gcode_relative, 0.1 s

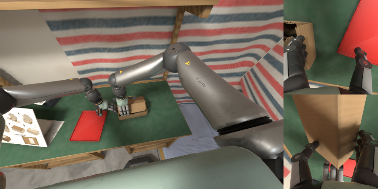R 551 53 872, 18 1 -98, -98 -4 -18, 98, tips 0 -40 147, 23 75 146, 0 75 145, -23 75 147. L 543 190 824, 0 -11 -99, -3 99 -11, 126, tips 0 73 145, 23 -72 147, 0 -72 147, -23 -72 146. Base. Head -10 50. Camera 131 -11 1487, 63 -11 -77, -17 -99 0

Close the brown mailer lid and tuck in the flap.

T1 G91 G1 X-2.3 Y0.5 Z2.5 A-0.1 B1.2 C0.0 S80.0
T2 G91 G1 X0.0 Y0.0 Z0.0 A0.0 B0.0 C0.0 S125.0
